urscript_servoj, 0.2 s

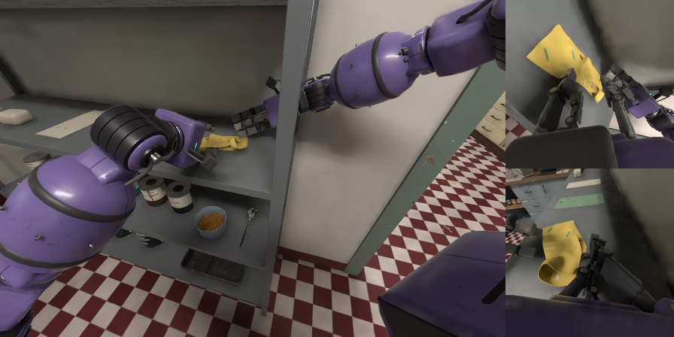R joints -16 132 21 88 36 36 -91, 719 -274 960, 58 69 -44, 62 -72 -31, 0. L joints 88 31 -33 116 -149 79 -73, 660 -145 980, 67 -56 -49, 18 -51 84, 44. Torso joints 295. Camera 213 -42 1232, 68 -38 -62, -48 -87 0
servoj([-0.2761, 2.3070, 0.3650, 1.5337, 0.6200, 0.6277, -1.5808]) # right
rq_move(255) # right
servoj([1.5293, 0.5449, -0.5733, 2.0256, -2.6019, 1.3744, -1.2699]) # left
rq_move(168) # left
set_torso([0.295])

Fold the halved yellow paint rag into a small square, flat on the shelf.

servoj([-0.2816, 2.3091, 0.3674, 1.5318, 0.6221, 0.6276, -1.5825]) # right
servoj([1.5108, 0.4968, -0.6359, 2.0353, -2.7535, 1.3384, -1.2227]) # left
